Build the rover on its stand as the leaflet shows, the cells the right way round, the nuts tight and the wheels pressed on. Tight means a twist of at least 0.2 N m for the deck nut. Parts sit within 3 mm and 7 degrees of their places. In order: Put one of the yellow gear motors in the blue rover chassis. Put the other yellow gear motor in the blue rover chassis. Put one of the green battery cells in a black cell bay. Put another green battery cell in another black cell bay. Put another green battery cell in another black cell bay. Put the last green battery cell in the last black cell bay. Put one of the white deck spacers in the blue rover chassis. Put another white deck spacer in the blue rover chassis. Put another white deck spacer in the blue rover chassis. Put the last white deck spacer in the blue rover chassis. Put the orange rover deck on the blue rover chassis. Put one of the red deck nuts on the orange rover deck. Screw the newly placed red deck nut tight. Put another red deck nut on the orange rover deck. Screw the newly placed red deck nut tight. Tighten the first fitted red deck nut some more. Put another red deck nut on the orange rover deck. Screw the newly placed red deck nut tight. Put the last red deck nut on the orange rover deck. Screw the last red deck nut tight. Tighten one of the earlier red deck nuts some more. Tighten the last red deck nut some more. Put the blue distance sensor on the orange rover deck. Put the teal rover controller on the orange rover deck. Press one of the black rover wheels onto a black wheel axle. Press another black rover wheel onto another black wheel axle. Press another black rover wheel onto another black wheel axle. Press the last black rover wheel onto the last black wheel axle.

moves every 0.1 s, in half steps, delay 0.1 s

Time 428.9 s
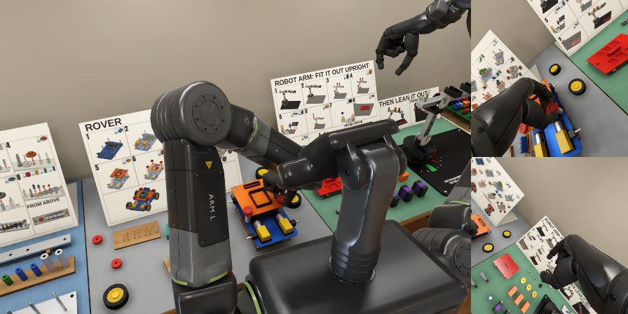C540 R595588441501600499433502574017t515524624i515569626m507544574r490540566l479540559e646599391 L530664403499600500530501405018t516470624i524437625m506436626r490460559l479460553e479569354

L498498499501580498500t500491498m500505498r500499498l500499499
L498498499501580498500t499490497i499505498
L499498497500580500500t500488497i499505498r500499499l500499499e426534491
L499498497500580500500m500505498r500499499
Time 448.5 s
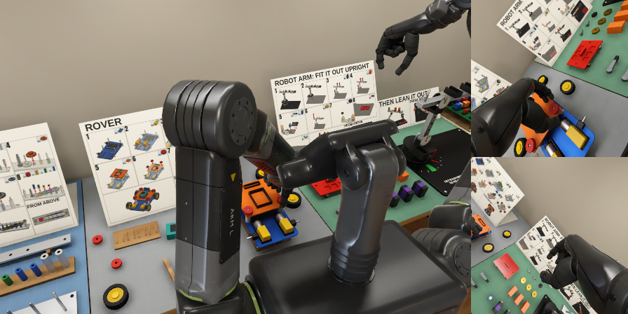C540 R595588441501600499433502574017t515524624i515569626m507544574r490540566l479540559e646599391 L530662403499600500493500400039t515480625i524426626m506426625r490460566l479461559e490558338

L499506497502432501500e504528551
L497504497499444502500e499528547
L499502497500460500500e499524536
L499500497500474500500
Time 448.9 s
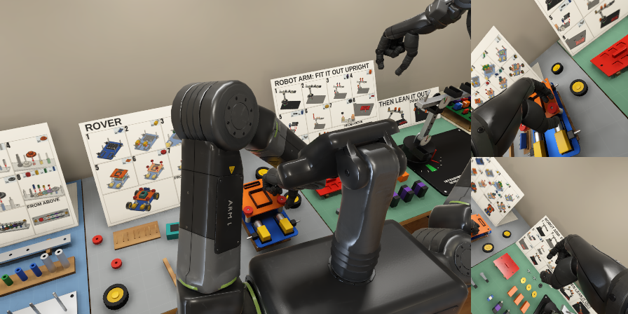C540 R595588441501600499433502574017t515524624i515569626m507544574r490540566l479540559e646599391 L530664403500600500544501410039t515480625i524426626m506426625r490460566l479461559e491563347

hold
L499498497500496500500e502504507
hold
L498498499500500500500
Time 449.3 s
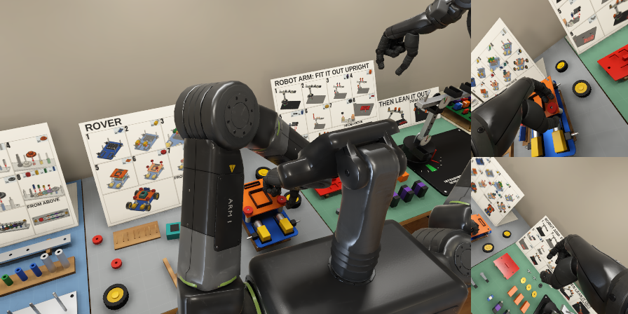C540 R595588441501600499433501574017t515524624i515569626m507544574r490540566l479540559e646599391 L530664403500600501551501414039t515480625i524426626m506426625r490460566l479461559e491565349

hold
L499498497
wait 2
Lt500494500i500508499m500505500
Lt500488500i500513499m500511500e492508510
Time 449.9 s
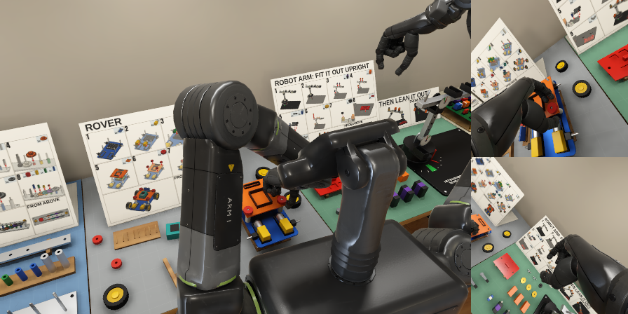C540 R595588441501600499433502574017t515524624i515569626m507544574r490540566l479540559e646599391 L530664403499600501551501414039t515480625i524426626m506426625r490460566l479461559e491565350

L496500499t500488500i500513500m500512500
L496500499t500495500i500505500m500507500
Lt500501500i500499500
Lt501486496i499506498m500504498r500500499l500500499
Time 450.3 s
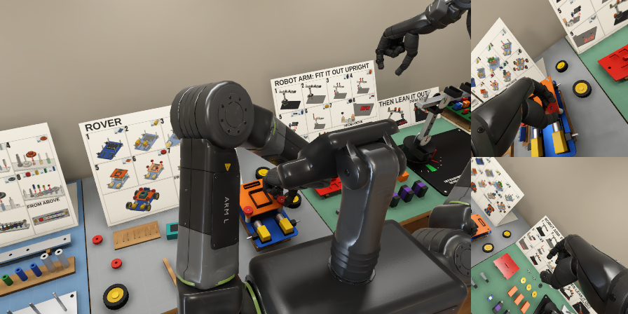C540 R595588441501600499433502574017t515524624i515569626m507544574r490540566l479540559e646599391 L530664403499600501551501414020t515472625i524438626m506437626r490460566l479461559e489566351

Lt503474490i498512495m500510495r500500497l500500497
Ll501500497
Lt502478492i498512496r500500497e496504505
L496498499r500500497l501499498e489508511
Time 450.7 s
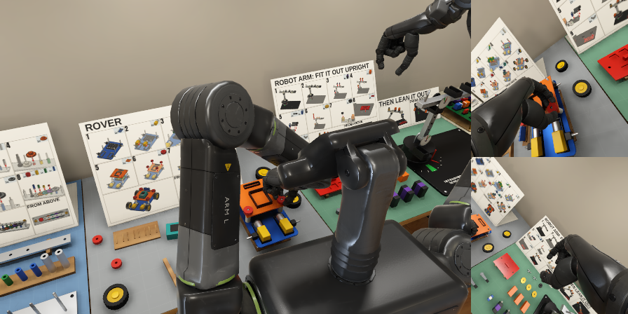C540 R595588441501600499433502574017t515524624i515569626m507544574r490540566l479540559e646599391 L530664403499600500551501414016t516469624i524438625m506438625r490460563l479461557e489566351

Lt501477492i498513496m500510496l500500498e484512513
L496498500t501477492i498512496r500500497l500500498e485512516
Li498513496r500500497l500500498
Lt502475491l500499498
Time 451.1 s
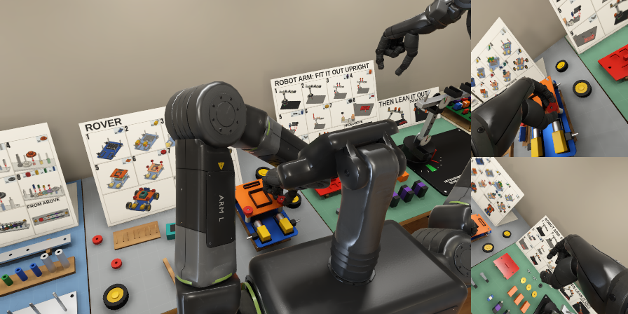C540 R595588441501600499433502574017t515524624i515569626m507544574r490540566l479540559e646599391 L530664403499600500551501414017t515470624i524438625m507438625r490460560l479460554e487568353

Lt502473490i497513496m499511496r500499498l500499498
Lt503472489i497514495m499512495r500499498l500499498
L498498499500506500500t502474490i497513495m499511495e486508508
L499498497500518500500t502475491r500499499l500499499e466516515
L499498497500532500500t502476491i497512496m499510496e439528524
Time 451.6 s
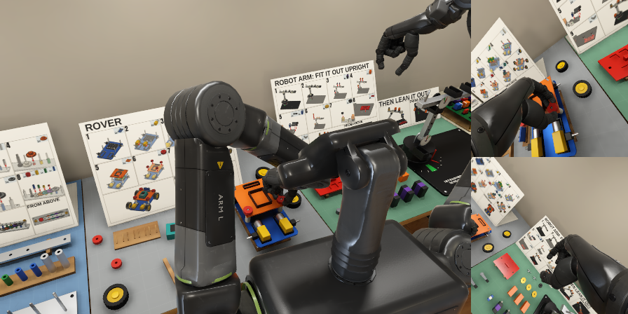C540 R595588441501600499433502574017t515524624i515569626m507544574r490540566l479540559e646599391 L530664403499600501550501413016t515470624i524439625m506438625r490459557l479459551e486568354

L499498497500548500500r499499499e418538528
L499498497500558500500t502477492m500509496r499499499e412542522
L499498497500560500500r499498499
L499498497500562500500
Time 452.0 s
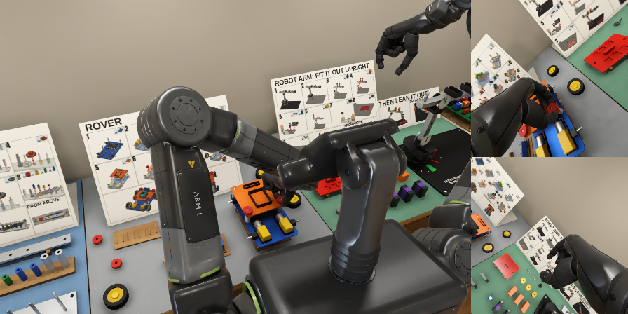C540 R595588441501600499433502574017t515524624i515569626m507544574r490540566l479540559e646598391 L530664403499600500524501403016t515470624i523438625m505438625r490458556l478458551e471575358

L498498499500562500500
L498498499501562498500t502478492i499512496e439522491
L499498497501562498500
L499498497500562500500
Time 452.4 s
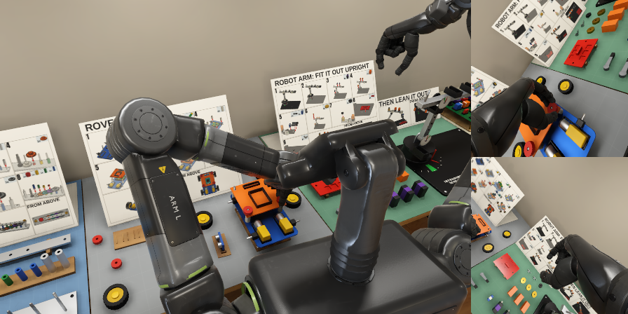C540 R595588441501600499433501574017t515524624i515569626m507544574r490540566l479540559e646599391 L530664403499600501482500402017t515470624i524438625m506438625r489457556l478458551e458580357

L499498497500560500500
L499498497500560500500
L499498497501562498500
L499498497500562500500
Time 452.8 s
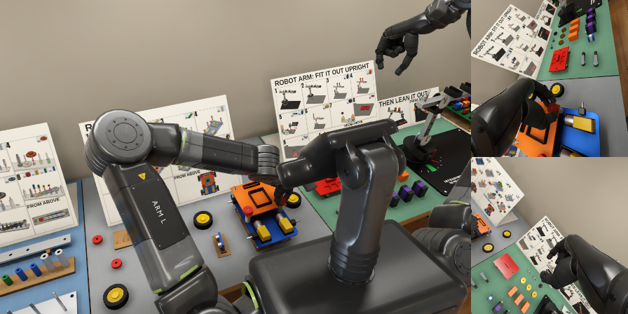C540 R595588441501600499433502574017t515524624i515569626m507544574r490540566l479540559e646599391 L530664403499600501444500417016t515470624i525439625m506438625r489457556l478458551e448585356

L499498497500562500500
L499498497500562500500
L499498497500562500500
L499498497500562500500
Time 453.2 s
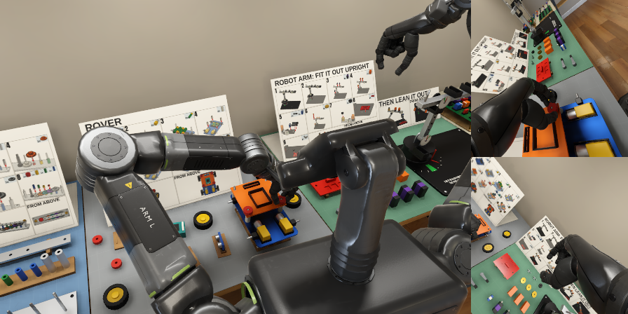C540 R595588441501600499433502574017t515524624i515569626m507544574r490540566l479540559e646599391 L531664403500600500416500446016t515470624i525439625m506438625r489457556l478458551e441596358

L501498498500562500500e494568528
L501498498500564500500
L501498498500564500500
L501498498500562500500e522546532
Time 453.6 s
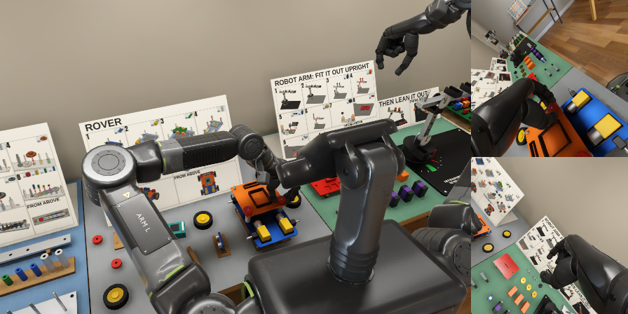C540 R595588441501600499433502574017t515524624i515569626m507544574r490540566l479540559e646599391 L531664403500600500401500485016t516470624i525439625m506438625r489457556l478458551e439609363

L499498497500562500500
L500498496502556501500
L500498496502546501500
L500498496500530500500
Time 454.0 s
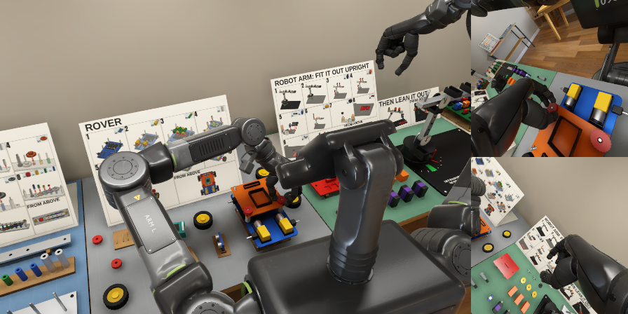C540 R595588441501600499433502574017t515524624i515569626m507544574r490540566l479540559e646599391 L531664402500600500403500526016t517470624i525439625m506438625r489457556l478458551e443618369

hold
Lt498478492m500508497
hold
hold
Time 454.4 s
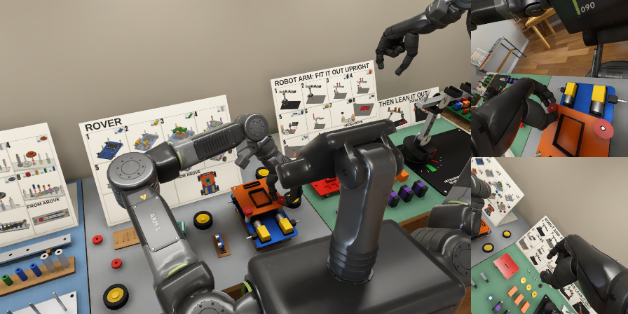C540 R595588441501600499433502574017t515524624i515569626m507544574r490540566l479540559e646599391 L531664402500600500407501538016t517470624i525439625m506439624r489457556l478458551e446620371

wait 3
L499500497
L496500499
Lt497478493m500507497e501494498
L494500498
L494500498502506501500
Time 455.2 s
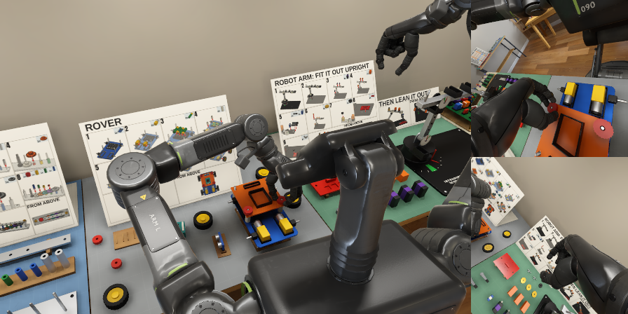C540 R595588441501600499433502574017t515524624i515569626m507544574r490540566l479540559e646599391 L531664402500600500407501538016t517470624i525439625m506438625r489457556l478458551e446619371

L494502498502512501500
L496500499500522500500t498480493m500509497
L498502499500528500500
L498502499500530500500t498482494
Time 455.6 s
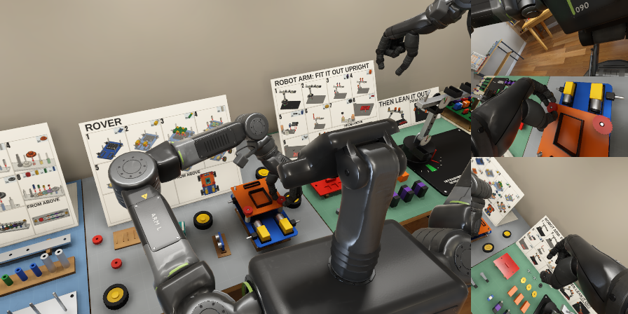C540 R595588441501600499433502574017t515524624i515569626m507544574r490540566l479540559e646599391 L531664402500600500410500544016t515468624i525438626m506437625r489457556l478458551e447620372

L498500499500530500500
L498500499500532500500
L498500499500532500500
L498500499501532503500e530498516
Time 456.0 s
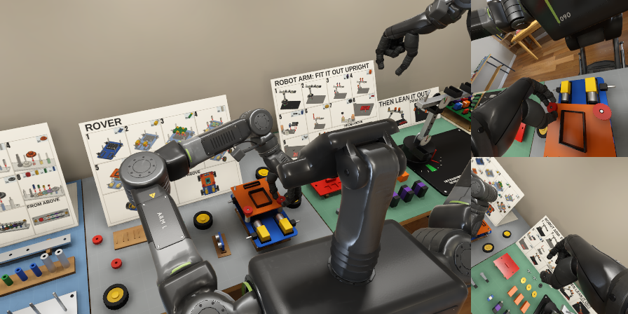C540 R595588441501600499433502574017t515524624i515569626m507544574r490540566l479540559e646599391 L530664402501600500421501561016t516469624i525438626m506437625r489457556l478458551e451622375

L498500499501532503500
L500500500502532501500
L499500502500530500500
L500500500500526500500
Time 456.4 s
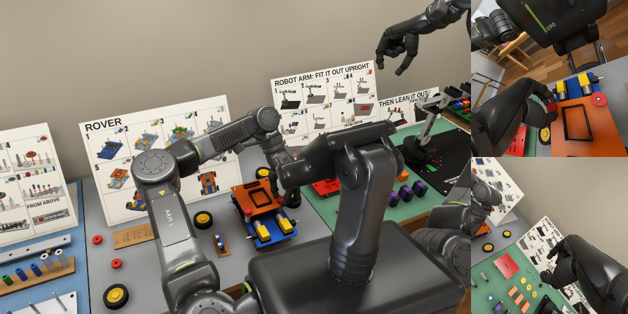C540 R595588441501600499433502574017t515524624i515569626m507544574r490540566l479540559e646599391 L530664402500600500435500576016t517469624i525438626m506437625r489457556l478458551e456622377

L498500499500518500500
L498500499500510500500
Lt498483494m501507497
hold
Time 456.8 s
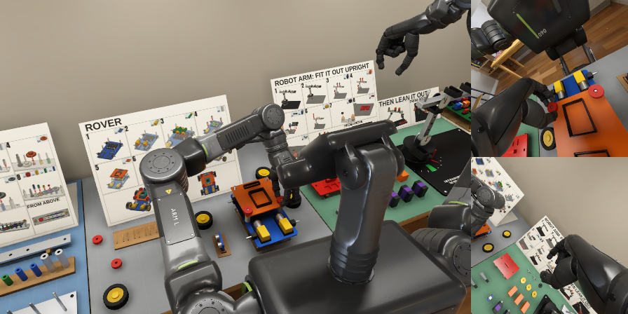C540 R595588441501600499433502574017t515524624i515569626m507544574r490540566l479540559e646599391 L531664402501600499445501584016t515469624i525438626m506438625r489457556l478458551e460623379

L498500499502502501500
hold
hold
hold
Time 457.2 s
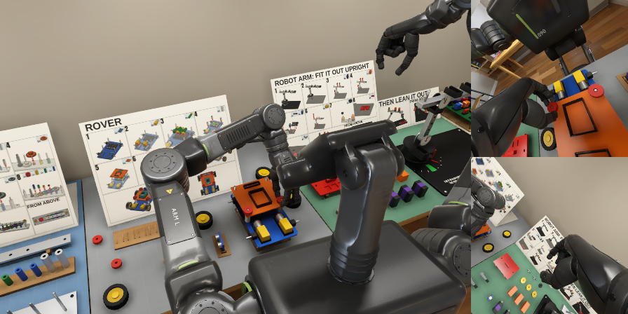C540 R595588441501600499433502574017t515524624i515569626m507544574r490540566l479540559e646599391 L531664402500600500446500584016t515469624i525438626m507438625r489457556l478458551e460623379

L496500499500504500500
L496500499500510500500e512494502
L496500499500518500500
L496500499502524501500
L498500499502526501500t499482494i497514495
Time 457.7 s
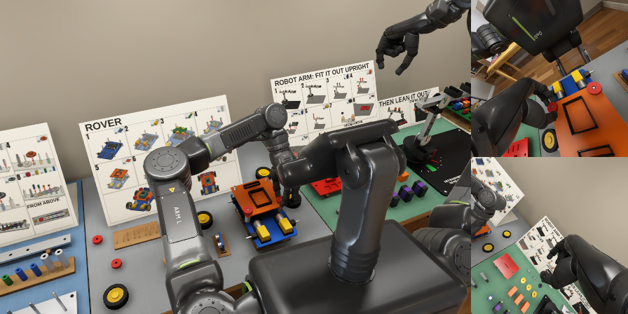C540 R595588441501600499433501574017t515524624i515569626m507544574r490540566l479540559e646598391 L531664402500600499453501588016t515469624i525438626m507438625r489457556l478458551e462622379

L498500499502526501500
L498500499500522500500
L496500499500518500500
Lt498481493
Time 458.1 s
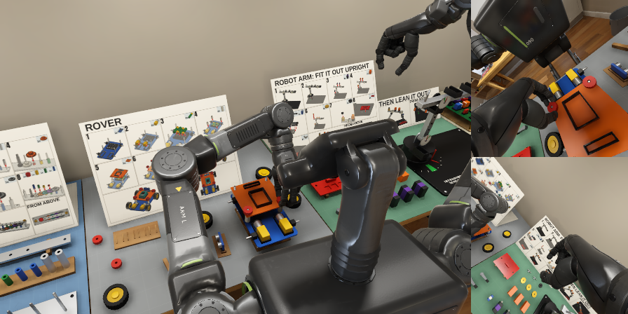C540 R595588441501600499433502574017t515524624i515569626m507544574r490540566l479540559e646599391 L531664402501600499467501594016t516469624i525437626m507438625r489457556l478458551e466622381

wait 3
Lt498479493i497515495m499508497
Li497516494
hold
hold
Lt499470487i496520492m500513494
Lt500467485i496521491m500514493
L496498500
Li496522491
Lt499468485
hold
hold
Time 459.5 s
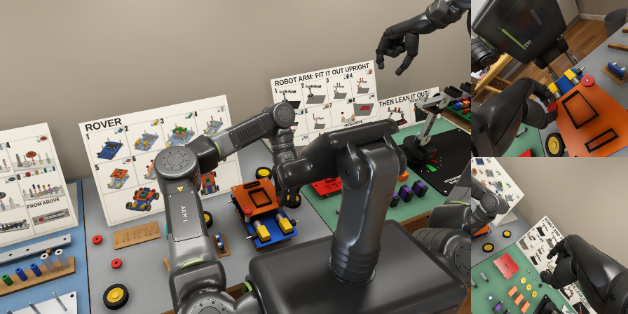C540 R595588441501600499433502574017t515524624i515569626m507544574r490540566l479540559e646599391 L530664402500600499469501595015t516468624i524437626m506438625r489457556l478458551e467623381

hold
L498498499502504501500
L498500499502508501500
L498500499500514500500
L498498499500520500500
L498498499502526501500e524486505
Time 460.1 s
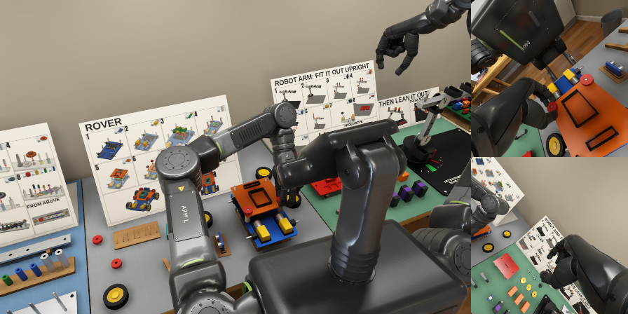C540 R595588441501600499433502574017t515524624i515569626m507544574r490540566l479540559e646599391 L531664402500600499474501596015t516468624i524437626m506438625r489457556l478458551e468623381

L496498499502528501500e525474503
L496498500502524501500
L496498500500520500500t498468486m500514494e519486501
L496500500500514500500
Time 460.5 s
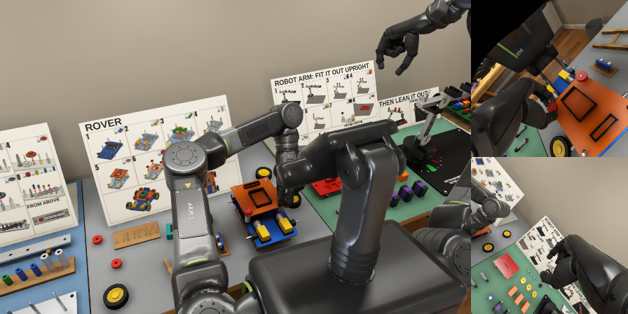C540 R595588441501600499433501574017t515524624i515569626m507544574r490540566l479540559e646599391 L530664402500600500489501599015t516468624i523437626m506438625r489457556l478458551e471620382

hold
hold
hold
hold
hold
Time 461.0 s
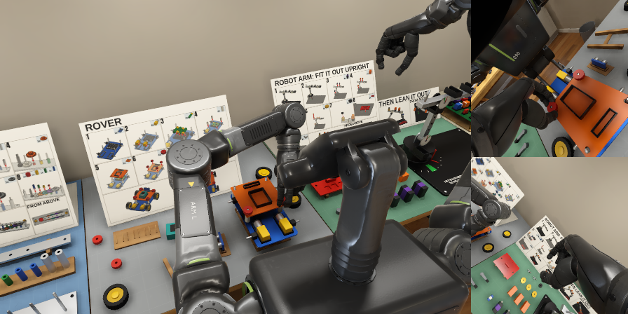C540 R595588441501600499433502574017t515524624i515569626m507544574r490540566l479540559e646598391 L530664402500600499495501600016t516468624i523437626m506438625r489457556l478458551e473619382

hold
Lt497468486
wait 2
L498498499502506501500
L498498499502512501500
L500498500502522501500
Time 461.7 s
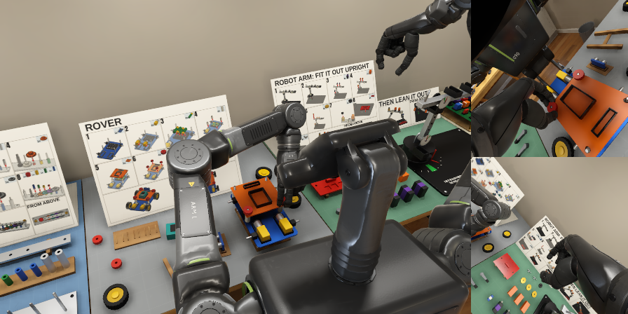C540 R595588441501600499433502574017t515524624i515569626m507544574r490540566l479540559e646598391 L530664402500600499497501600016t516468624i523437626m506438625r489457556l478458551e473619382

L500500500500528500500
L499500502500530500500
L499500502502530501500t496468486i497523490e525486501
L500500500502526501500e522478500
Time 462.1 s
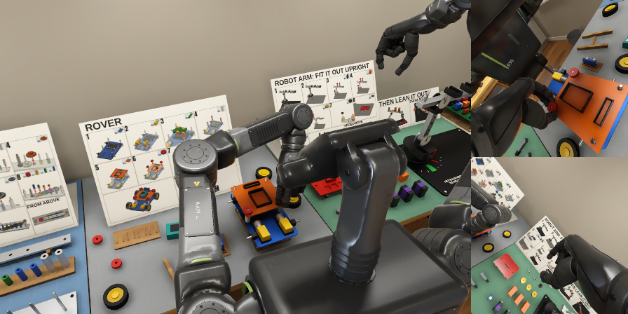C540 R595588441501600499433502574017t515524624i515569626m507544574r490540566l479540559e646598391 L531664402500600499513501599015t512467624i523436626m506439625r489457556l478458551e477619382

L496500500502520501500t503471487
Lt514479490i496519493m499511494
Lt512488494m499512494
Lt513488495
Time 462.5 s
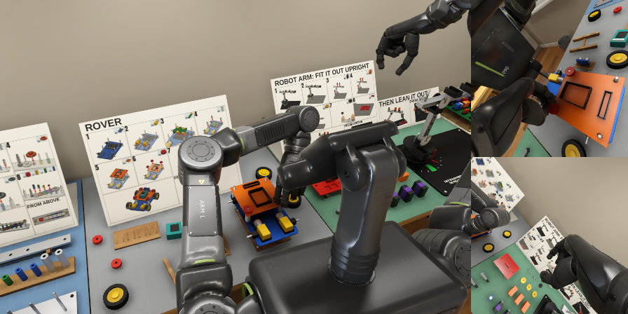C540 R595587441501600499433501574017t515524624i516570626m507544574r490540566l479540559e646599391 L530664401500600499525501597000t504446615i524444624m506438626r490457556l477458551e479617382

Li496515495m500519491l501500500
Lt513492498i496514495
Lt512494499m499518492
Lt511497500i497512495m498516492l501500500
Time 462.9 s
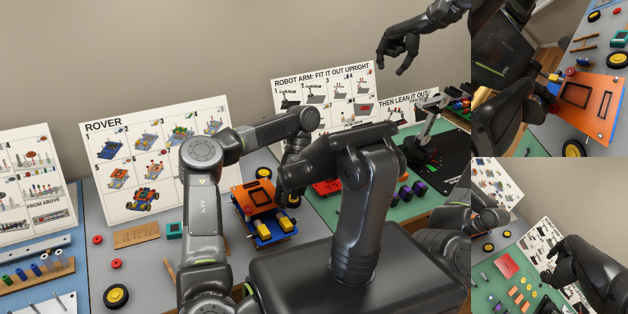C540 R595588441501600499433501574017t515524624i516570626m507544574r490540566l478540559e646599391 L531664401499600499525501597000t505446615i524443625m508438627r490457556l477458551e479616382

L497502507t511500501i498511496m497514493
Lt511503503i498509497m498512494
Lt511504504m498511495
Lt511505504i498508498
Lm499510495
Lt511506505i498507498e503494499
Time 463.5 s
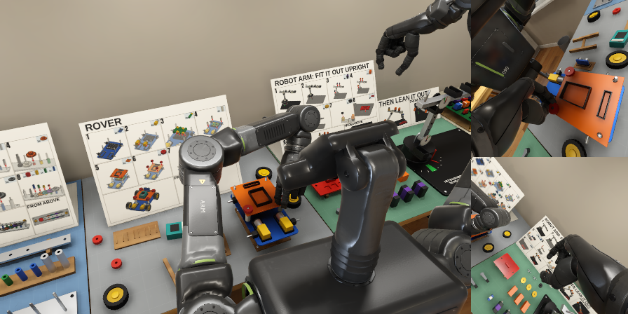C540 R595588441501600499433501574017t515524624i516570626m507544574r490540566l478540559e646599391 L531664402500600499525501597000t504447616i524442626m506439627r490457556l476458551e479616382

L497502503t511507505
L495502502m500509495
L494502500t511508504m500506497
Lt510508504i499507497l501500500
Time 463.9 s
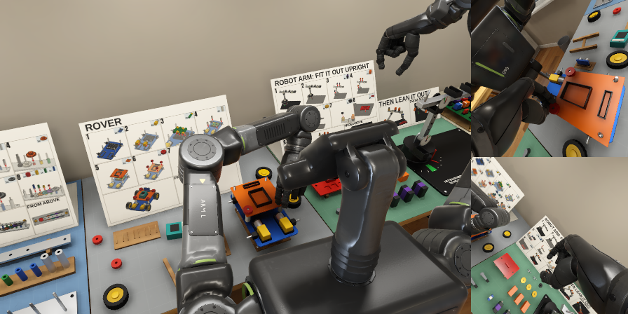C540 R595588441501600499433501574017t515524624i515569626m507544574r490540566l479540559e646599391 L531664401500600499525501597000t505448617i524442626m506441626r489457556l477458551e479615382

L494500500t510507504i499508497m500507497
L494500498t510505504
L494500498t510502503i498509498m499508497
L493500497
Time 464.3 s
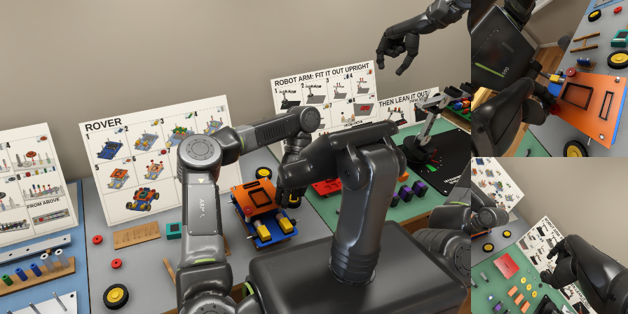C540 R595588441501600499433501574017t515524624i515569626m507544574r490540566l479540559e646599391 L531664400500600499525501597000t506450618i524444625m507443626r489456556l477458551e478615382

L493498497
L493498495t510503503i499507498m500506497
L493496495t510505503i500505498m500505497
L493492497t510506504i500503499m500504498r500501501l501500501
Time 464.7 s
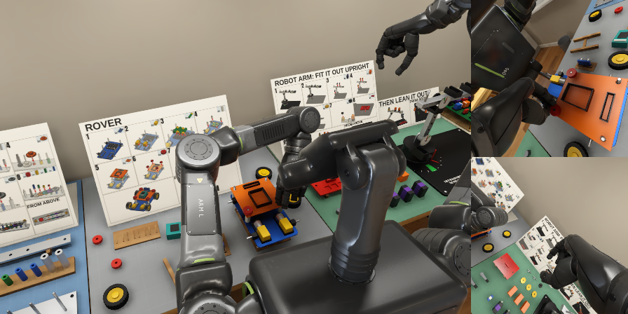C540 R595588441501600499433502574017t515524624i515569626m507544574r490540566l479540559e646599391 L531664400500600499525501597000t506451619i523446626m506443626r489456556l477458551e478615382

L494490498t509507504m500503498r500501502l501501502
L494486500t509507504i500501500r500502503l501501503
L494482500r500501504l501501503
L496480500t508505503m500502499r500501504l501501503
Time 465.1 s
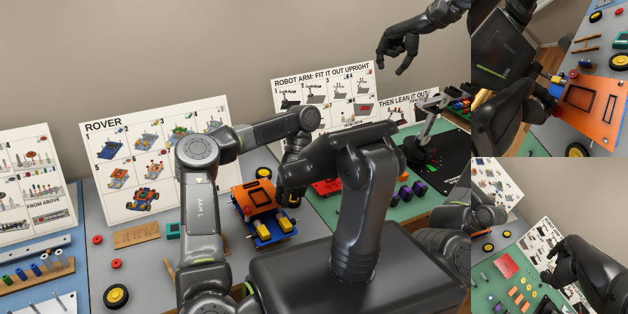C540 R595588441501600499433501574017t515524624i515569626m507544574r490540566l479540559e646599391 L531662399500600499525501597000t507456621i524447625m507444626r490458558l478459553e477615382

L496482500t508504502i500498500m500501499r500501503e506484496
L496486499t504504501i500497500m500499500r500500503l500500502
Li500497500r500500502l500500502
Lr500500502
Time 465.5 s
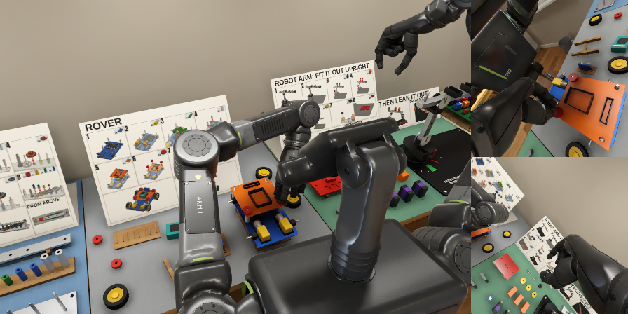C540 R595587441501600499433502574017t515524624i515569626m507544574r490540566l479540559e646598391 L530659400500600500525501597000t515461624i524446625m507445625r490459562l479460556e477612381

Lr500500502l500500502
Lr500500502
hold
Lr500501501
Ll501501501
